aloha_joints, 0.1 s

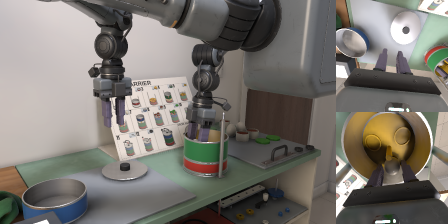R joints 95 3 -111 114 -62 -8 117, 310 60 92, 2 14 -99, -99 15 0, 50. L joints 121 65 -123 129 -78 7 -30, 369 324 195, 0 0 -100, -1 -100 0, 28. Torso joints 480. Base. Camera -370 693 414, 78 -59 -23, -60 -80 1
[2.115, 1.138, -2.155, 2.246, -1.367, 0.121, -0.522, 0.30, 1.652, 0.051, -1.938, 1.989, -1.078, -0.135, 2.046, 0.53, 0.480, 0.000, 0.000, 0.000]

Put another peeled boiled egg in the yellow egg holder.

[2.117, 1.138, -2.153, 2.246, -1.370, 0.124, -0.522, 0.30, 1.711, 0.066, -1.896, 2.033, -1.103, -0.081, 2.084, 0.53, 0.479, 0.000, 0.000, 0.000]
